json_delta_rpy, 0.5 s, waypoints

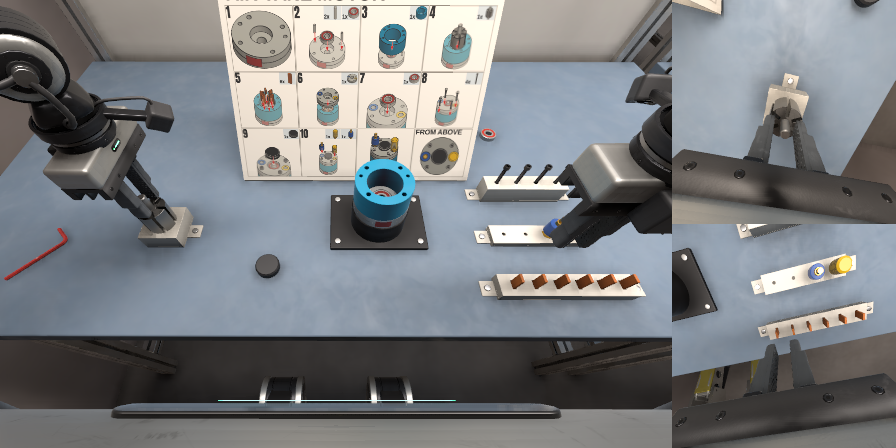R 286 -276 136, 0 -1 -100, 0 -100 1, 17. L 375 280 86, 0 0 -100, -100 0 0, 25. Base. Head 0 57. Camera 110 0 436, 54 0 -84, 0 -100 0

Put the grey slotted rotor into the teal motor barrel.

{"left": {"position": {"x": -1.0, "y": -0.1, "z": 5.0}, "grip": 0.00}, "base": {"forward": 0.1, "left": 0.1, "turn_left": 0.0}, "head": {"pan": 0.0, "tilt": -0.1}}
